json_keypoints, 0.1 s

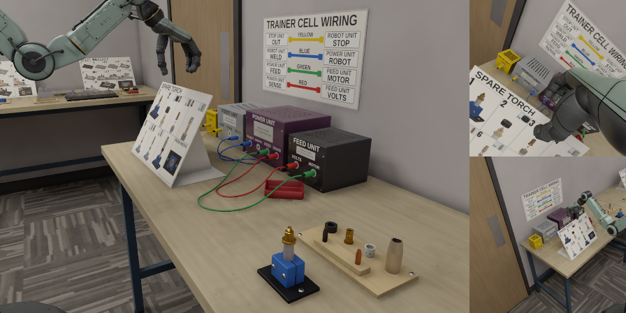R 559 453 329, 2 2 -100, 63 77 3, 70, tips 19 11 148, 27 100 150, 5 101 150, -16 101 145. Base. Camera 1100 -671 430, -28 91 -32, 96 29 -1
{"arm": {"points": [556.2, 450.8, 448.5, 530.5, 418.7, 327.1, 587.5, 488.2, 330.0], "thumb": [19.3, 11.4, 148.3], "index": [27.2, 100.1, 149.6], "middle": [5.1, 100.7, 149.6], "ring": [-16.0, 101.0, 145.2]}, "base": [0.0, 0.0, 0.000]}

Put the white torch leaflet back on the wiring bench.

{"arm": {"points": [537.2, 430.1, 463.9, 517.1, 405.1, 339.7, 574.0, 474.6, 349.4], "thumb": [19.3, 11.5, 148.3], "index": [27.2, 100.3, 149.6], "middle": [5.2, 100.3, 149.6], "ring": [-16.0, 101.2, 145.2]}, "base": [-0.1, 0.0, 0.000]}
